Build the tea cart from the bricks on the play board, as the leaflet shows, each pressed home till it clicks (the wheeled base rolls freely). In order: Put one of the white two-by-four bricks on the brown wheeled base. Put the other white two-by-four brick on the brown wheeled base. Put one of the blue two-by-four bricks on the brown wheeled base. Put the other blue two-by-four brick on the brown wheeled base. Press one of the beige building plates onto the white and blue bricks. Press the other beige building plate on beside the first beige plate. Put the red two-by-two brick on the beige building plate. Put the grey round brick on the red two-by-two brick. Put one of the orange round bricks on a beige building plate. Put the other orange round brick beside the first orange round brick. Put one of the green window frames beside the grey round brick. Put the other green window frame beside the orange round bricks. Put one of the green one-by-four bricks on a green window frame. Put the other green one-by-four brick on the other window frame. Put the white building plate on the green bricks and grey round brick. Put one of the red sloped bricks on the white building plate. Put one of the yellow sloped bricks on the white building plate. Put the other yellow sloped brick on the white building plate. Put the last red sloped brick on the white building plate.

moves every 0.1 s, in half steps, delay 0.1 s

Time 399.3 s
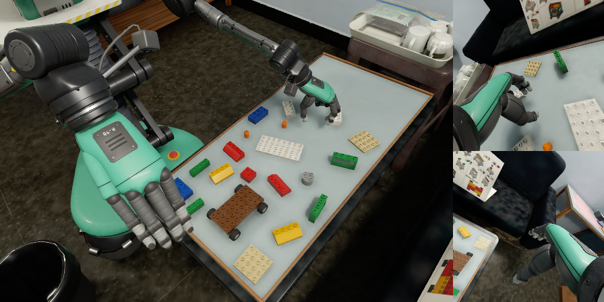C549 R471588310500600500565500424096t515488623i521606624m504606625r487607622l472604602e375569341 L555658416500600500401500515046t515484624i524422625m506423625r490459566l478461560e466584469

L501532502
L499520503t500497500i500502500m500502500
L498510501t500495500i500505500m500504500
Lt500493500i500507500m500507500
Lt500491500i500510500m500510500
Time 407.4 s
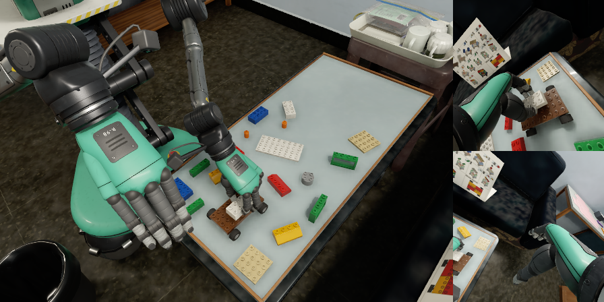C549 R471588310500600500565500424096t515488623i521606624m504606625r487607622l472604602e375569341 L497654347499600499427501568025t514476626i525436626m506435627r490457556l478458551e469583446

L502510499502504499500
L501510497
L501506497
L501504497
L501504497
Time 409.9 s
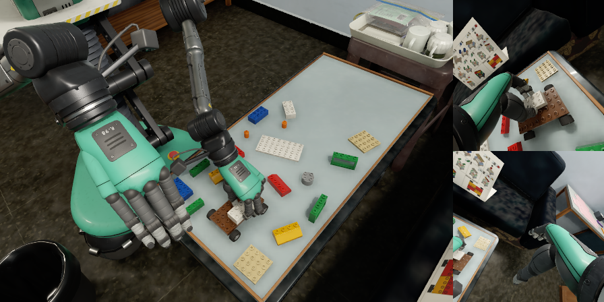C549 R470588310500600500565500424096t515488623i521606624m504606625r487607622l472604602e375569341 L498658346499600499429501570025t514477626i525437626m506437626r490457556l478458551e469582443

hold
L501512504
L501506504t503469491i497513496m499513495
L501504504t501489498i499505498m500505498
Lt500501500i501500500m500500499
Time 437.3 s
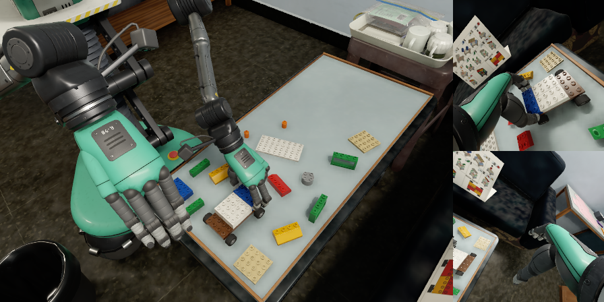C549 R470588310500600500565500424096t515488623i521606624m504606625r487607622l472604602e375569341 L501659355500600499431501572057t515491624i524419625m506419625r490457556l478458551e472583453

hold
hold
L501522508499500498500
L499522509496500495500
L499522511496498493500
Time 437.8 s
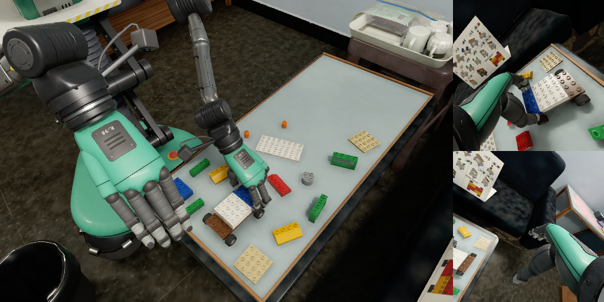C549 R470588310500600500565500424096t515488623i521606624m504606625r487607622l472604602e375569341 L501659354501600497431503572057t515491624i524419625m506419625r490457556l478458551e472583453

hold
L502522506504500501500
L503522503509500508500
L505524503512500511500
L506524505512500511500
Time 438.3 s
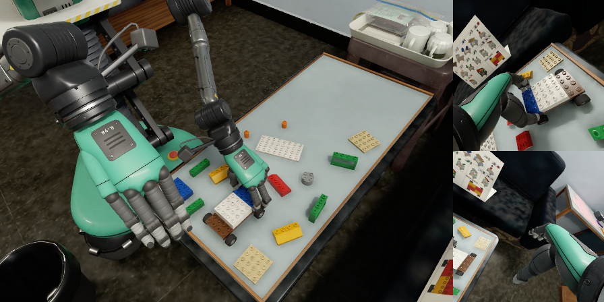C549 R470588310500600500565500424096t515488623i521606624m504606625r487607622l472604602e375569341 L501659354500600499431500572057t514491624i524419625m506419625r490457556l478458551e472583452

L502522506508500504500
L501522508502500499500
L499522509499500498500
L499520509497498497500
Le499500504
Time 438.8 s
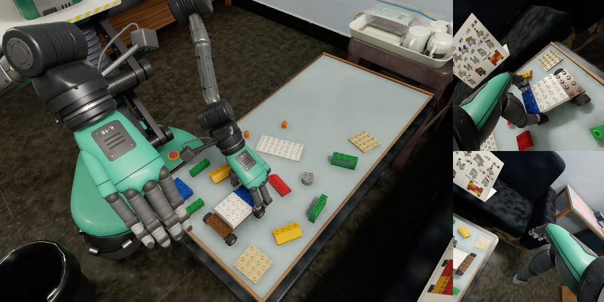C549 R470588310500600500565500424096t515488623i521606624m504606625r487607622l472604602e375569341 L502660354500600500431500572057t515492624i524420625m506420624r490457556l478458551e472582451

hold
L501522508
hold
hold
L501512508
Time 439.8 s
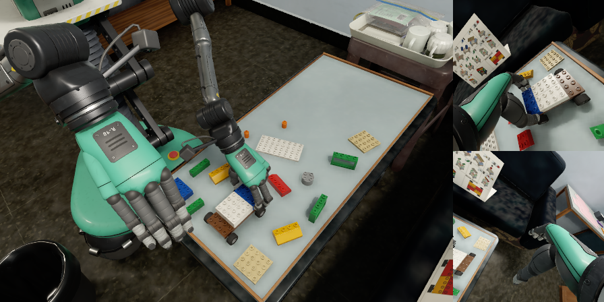C549 R471588310500600500565500424096t515488623i521606624m504606625r487607622l472604602e375569341 L502659355500600500430500572060t515493624i524417625m506417625r490457556l478458551e473582453

Lt500502500i500498500
Lt500506500i500495500m500495500r500501501l500501501
Lt500508500i500489500m500488500r500503503
Lt500506500m500488500r500502506l501502505
Lt500502500i499495500m500494500l501501504
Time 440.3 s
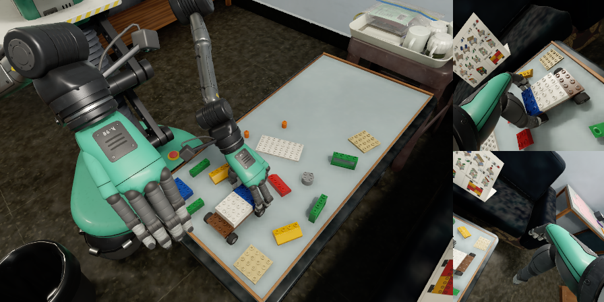C549 R471588310500600500565500424096t515488623i521606624m504606625r487607622l472604602e375569341 L501660355500600500430500572076t515500624i524409625m506409625r490460558l478459552e473582453

Lm500500501l501502504
L500498500t500499500r500500502l500501504
Lr500500502l500500504
Lm500501500r500500502
L500498500r500500502
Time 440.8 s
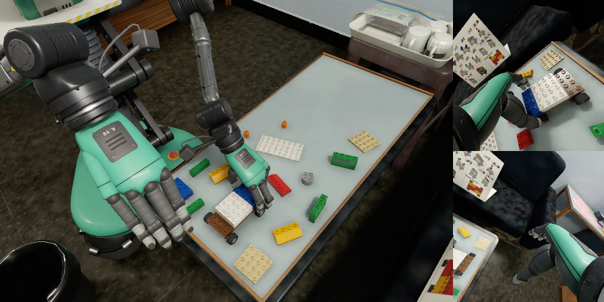C549 R471588310500600500565500424096t515488623i521606624m504606625r487607622l472604602e375569341 L501659355500600500430500572079t515501624i524406625m506406626r490460563l478461559e473582453

L500496500t500499500r500500502
L498490501
L499476503r500500501
L501460502
L500440500
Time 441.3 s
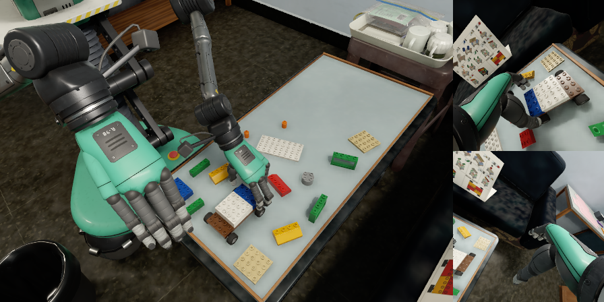C549 R471588310500600500565500424096t515488623i521606624m504606625r487607622l472604602e375569341 L501655355500600500430500572078t515500624i523406625m506407626r490460566l478460559e473582454

L497422499
L499408496
L503402497e525490507
L503408497
L501418497
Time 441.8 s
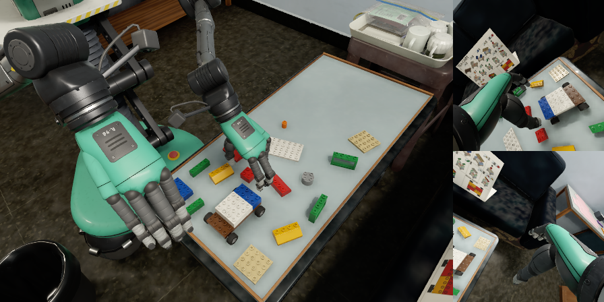C549 R471588310500600500565500424096t515488623i521606624m504606625r487607622l472604602e375569341 L502633355500600499430501572078t515500624i523406625m506407626r490460566l478460559e477581458

L499434498
L498452501
L499476503
hold
L500500500
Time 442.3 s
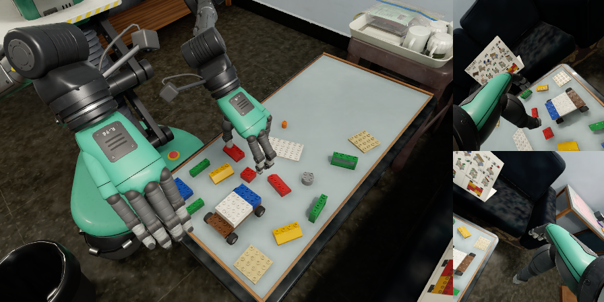C549 R471588310500600500565500424096t515488623i521606624m504606625r487607622l472604602e375569341 L501620355500600500430500572078t515500624i523406625m506407626r490460566l478460559e480580458

hold
R500502500
R500510500e504516505 L499510503e494512500
R500526500e507538510 L499526504e485534499
R499544503503500501500e510558512 L499542504503500501500e480556498
R500554500e509568510 L500552500e479564494
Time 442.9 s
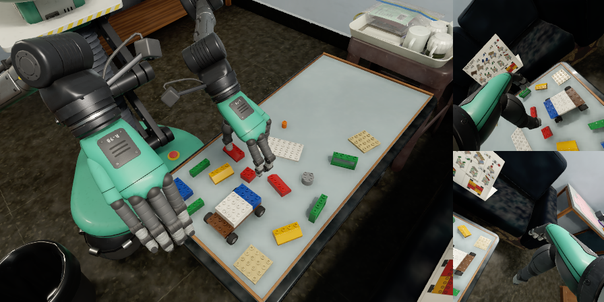C549 R471592310500600500565500424096t515488623i521606624m504606625r487607622l472604602e376573342 L501624356500600500430500572078t515500624i523406625m506407626r490460566l478460559e479583458

R500556500e509570510 L500556500e480564496
R500550500e509566508 L500550500e484562497
R500544500e511562503 L498542501500500500500e488558495
R500540500e512560498 L500538500e490558495
R500540500e512560498 L500540500e490558495
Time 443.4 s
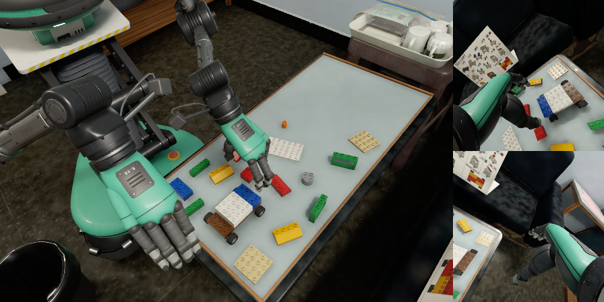C549 R471607310499600501565501424096t515488623i521606624m504606625r487607622l472604602e378591344 L501638356499600501430499572078t515500624i523406625m506407626r490460566l478460559e474599457

R500540500e513562500 L500540500e490558495
R500536500e515562500 L500538500e490558495
R500532500e516562499 L500536500e487560493
R500528500e519562500 L499530498e485560492
R500518500498500501500e523558499 L502518499499500498500e486558490
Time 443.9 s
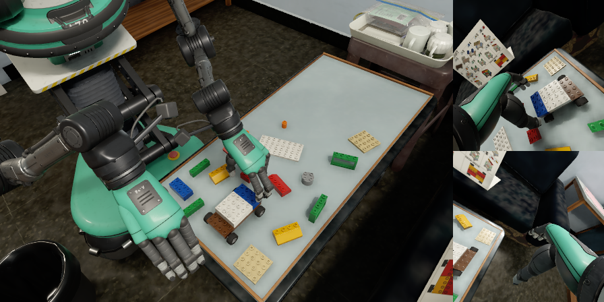C549 R471617310500600501565501424096t515488623i521606624m504606625r487607622l472604602e382608344 L501649356499600501430498572078t515500624i523406625m506407626r490460566l478460559e471615456

R500502500497500499500e520536502 L501502497e484536490
Re510512505 L502496499497500499500e488512495
hold
R499504503
hold
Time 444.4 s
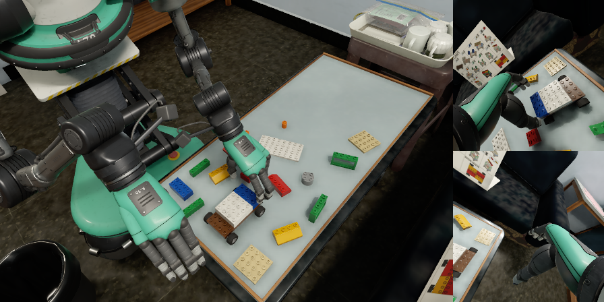C549 R471618310500600500565500424096t515488623i521606624m504606625r487607622l472604602e385616345 L501649355500600499431501572078t515500624i523406625m506407626r490460566l478460559e468623454

hold
hold
Ri501500500m501500500r500484501l500495502
Ri502500500r500456492l502471507
Rm502500500r502438465l506442491
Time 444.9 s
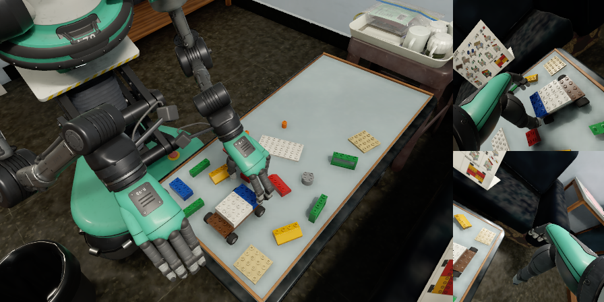C549 R471618310500600500565500424096t515488623i522605624m504606625r487597623l472601604e385616345 L501650355500600500430500572078t515500624i523406625m506407626r490460566l478460559e468623454

Ri502500500r503452448l507441463
Rr502478457l505467455
Rl501493466
Rr500500495l500500489
Rt500501500i500496501m500498500r500501496l500500495 L500498500
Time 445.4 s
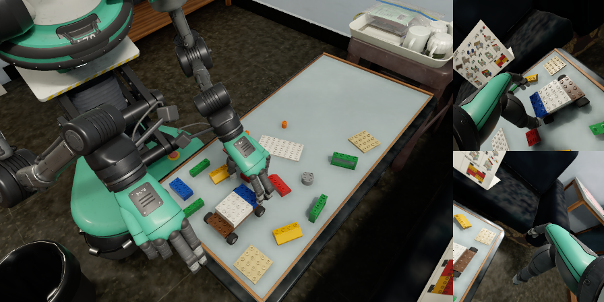C549 R471618310500600500565500424096t515488623i524605624m506606625r490539570l478539563e385616345 L502650355500600500430500572078t515500624i523406625m506407626r490460566l478460559e468623454

R494508514t500505501i500493501m500495500e487500498 L514492504500504500500
R490520535i500493501e474506504 L532482509500508500500
R487534557500498500500t500508501i500495500m500495500 L555468516500512500500
R484546576500496500500t500507501i500496500m500494500 L577456524502516499500
R479554593t500506500i500496500 L591444528500518500500
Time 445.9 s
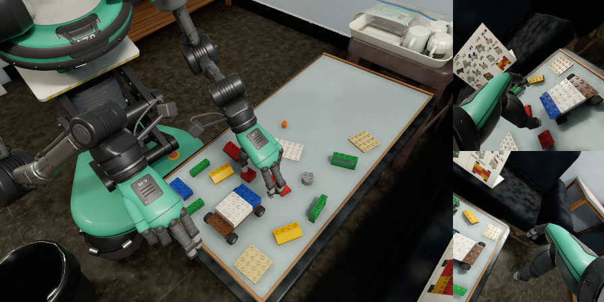C549 R469624319500600500565500424088t515495624i524597626m506600625r490540566l478539560e380618347 L510645358500600500436500577078t515500624i523406625m506407626r490460566l478460559e473622455

R476560602501498502500t500505500i500495500m500495500 L598438530501520502500
R475562607501496502500t500504500m500495500 L591440530501520502500
R475564607i500499500m500498500 L579448525500518500500
R478562608502496499500t500511500i500496500m500495500r500500498l501500499 L561462521500516500500
R482560609t500501500i500499500m500499500r500499500l501500500e461504542 L545472517500512500500
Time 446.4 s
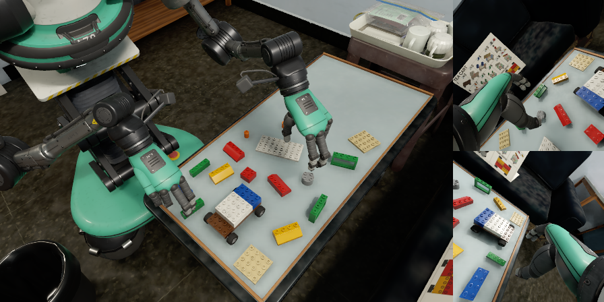C549 R462640347500600500567500426076t515502625i524592625m506593625r490540566l478539560e367623361 L534630365500600500450500587078t515500624i523406625m506407626r490460566l478460559e490616457

R485556597500496500500i500501500m500499500 L526484511
R486550580i500502500r500500501
R487542557e483498512
R490532535e489498497
R494518514
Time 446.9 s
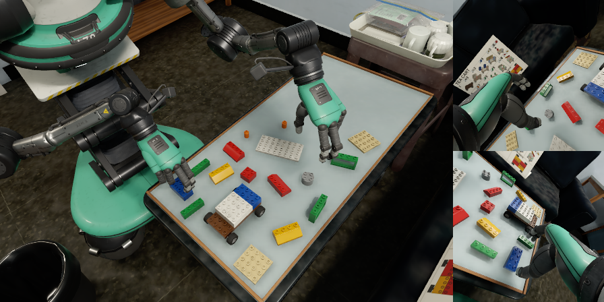C549 R458653368500600500569500428074t515503625i524591626m506592625r490540566l479539560e359623369 L538627367500600500454499589078t515500624i523406625m506407626r490460566l478460559e494613457

R497508505
hold
hold
R497520499e497498484
R497542499e494496481
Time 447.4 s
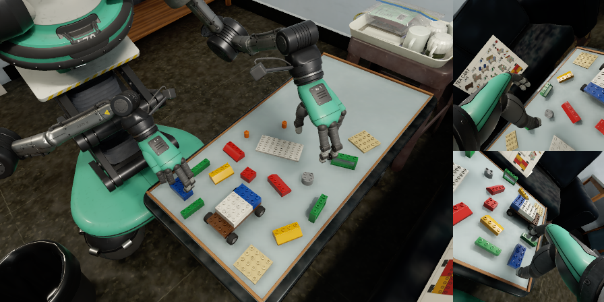C549 R458655370500600500569500428074t515503625i524591626m506592625r490540566l479539560e358623369 L538627367500600500453499589078t515500624i523406625m506407626r490460566l478460559e494613457

R497550497
R499544498
R500532500
R501518502500498500500t500502500i500498500m500497500
R498508501t500503500i500499500m500498500
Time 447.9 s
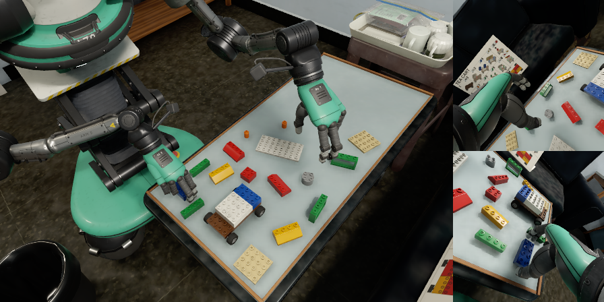C549 R457667369500600500569500428074t515503625i524591626m506592625r490540566l479539560e356622367 L538627367500600501453499589078t515500624i523406625m506407626r490460566l478460559e494613457

R498502501t501514500i500494500m500493499r500500497l500501498
Rt500503500i500496500m500496500r500500499l500501500
R500496500t500505500i500494500m500493500l500500501
R500498500t500504499i500498500m500497500r500500501l500499501
Rt501522497i499491500m500492499r500500499l500500498
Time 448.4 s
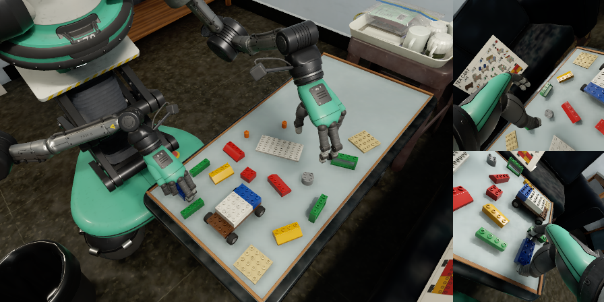C549 R457667369500600500570500428061t515509625i524586626m506585625r490540565l479539560e356622367 L538627367500600500453499589078t515500624i523406625m506407626r490460566l478460559e494613457

Rt502536493i499485499m500486498r500500497
R500496500t503538491i499481498m500482496l501501497
R500488500t503539490i499478497m500479495r500500497l501501497
R499480498r500500497
R497468499l500500498
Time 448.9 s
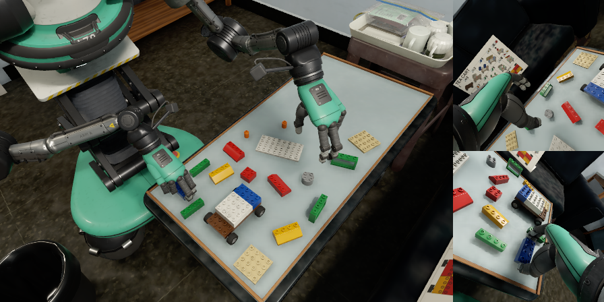C549 R457666369500600500570500428058t515513625i524585625m506585625r490540562l479540556e356622367 L538627367500600501453499589078t515500624i523406625m506407626r490460566l478460559e494613457

R498460501t503539489r500500497l500500498
R498472501
Rr500501497l500501498
hold
hold
R504478499r500501499l500501498
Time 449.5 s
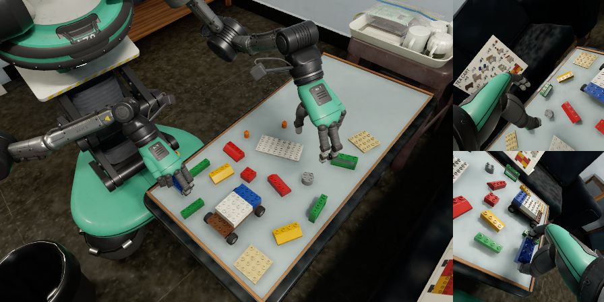C549 R457660369500600500570500428057t515513625i524585625m506585625r490541558l478541553e356622367 L538627367500600501453499589078t515500624i523406625m506407626r490460566l478460559e494613457

R512460490e520502491
R533458464e540504481
R554466439501500502500t504539489r500501499e559504475
R573478420e573500471
R581488411e576494461
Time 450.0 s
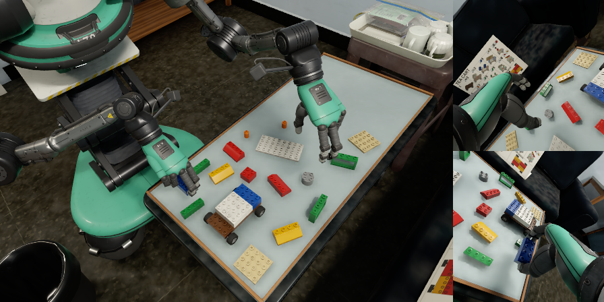C549 R463652362499600500570500428057t515513625i524585625m506585625r490542556l478542551e364623364 L538627367500600501453499589078t515500624i523406625m506407626r490460566l478460559e494613457

R574492416e567484441
R560494424e555480443
R544498442
R532504463
R517510482
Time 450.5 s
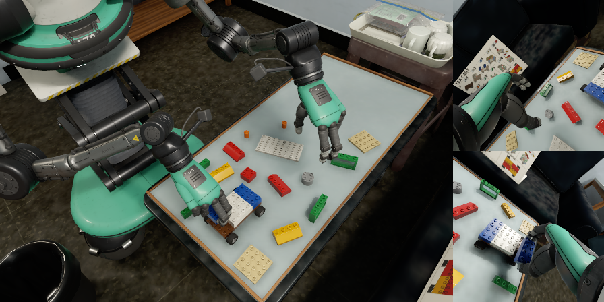C549 R481650341499600500570501428057t516513625i524585625m506585625r490542556l478542551e381620352 L538627367500600501453499589078t515500624i523406625m506407626r490460566l478460559e494613457

R506510492
R501506497
hold
hold
R497512503498498501500
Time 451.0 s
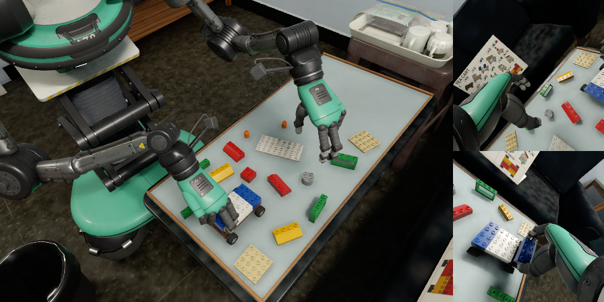C549 R484652339499600500570501428057t516513625i524585625m506585625r490542556l478542551e383619352 L538627367500600501453499589078t515500624i523406625m506407626r490460566l478460559e494613457

R497524503498496501500
R499528503
R501524502
R501516502
R503508503
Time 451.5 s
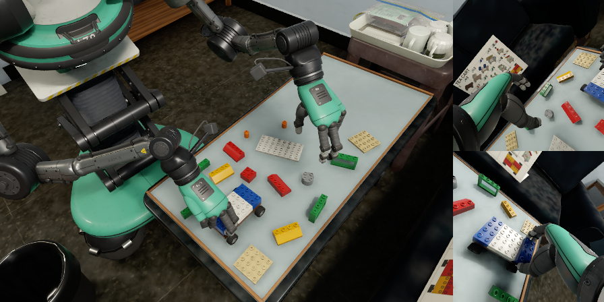C549 R484657339499600499571500429057t516513625i524585625m506585625r490542556l478542551e381620352 L538627367500600501453499589078t515500624i523406625m506407626r490460566l478460559e494613457

R503504503
R502504499
hold
R501502496
hold
